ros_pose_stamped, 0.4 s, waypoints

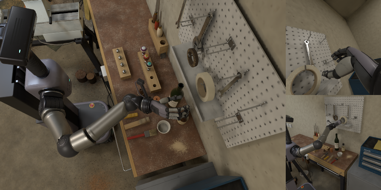R 643 -295 556, 99 16 0, 14 -84 53, 50, tips 13 8 105, 18 71 105, 4 71 105, -11 71 102. Camera 472 -510 1255, 4 35 -94, 99 -13 0
pose: {position: {x: 0.6427, y: -0.2946, z: 0.5556}, orientation: {x: 0.660, y: 0.250, z: 0.695, w: 0.139}}
gripper: {position: 0.0502}
thumb: {thumb_x: 0.0127, thumb_y: 0.0079, thumb_z: 0.1046}
index: {index_x: 0.0180, index_y: 0.0706, index_z: 0.1052}
middle: {middle_x: 0.0037, middle_y: 0.0708, middle_z: 0.1053}
ring: {ring_x: -0.0108, ring_y: 0.0712, ring_z: 0.1022}

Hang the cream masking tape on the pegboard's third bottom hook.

finished: true
